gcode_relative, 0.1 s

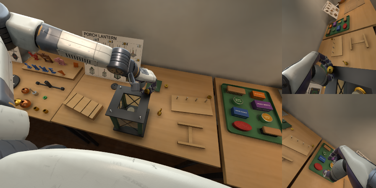R 416 -406 1107, 0 0 -100, 100 -2 0, 22, tips 15 21 124, 15 73 125, 6 43 74, -10 40 66, -21 40 59. L 464 74 984, 0 1 -100, -59 81 1, 20, tips 15 -27 124, 25 -64 126, 6 -61 124, -10 -43 56, -22 -42 51. Base. Head 14 55. Camera 120 18 1455, 56 14 -82, 24 -97 0

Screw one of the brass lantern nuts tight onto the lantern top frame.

T1 G91 G1 X0.0 Y0.0 Z0.0 A0.0 B0.0 C0.0 S22.1
T2 G91 G1 X0.7 Y0.0 Z0.4 A-0.2 B-0.1 C-5.3 S18.7
